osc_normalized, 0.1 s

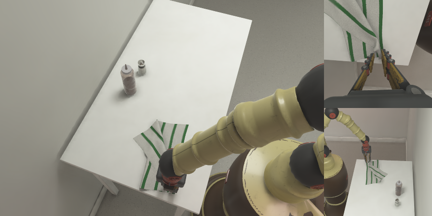R 416 149 958, 1 0 -100, -99 -12 -1, 24. Camera 376 341 1900, 17 -46 -87, -94 -35 0

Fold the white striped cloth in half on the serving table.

[0.082, -0.065, 0.070, 0.002, -0.008, 0.028, 0.46]
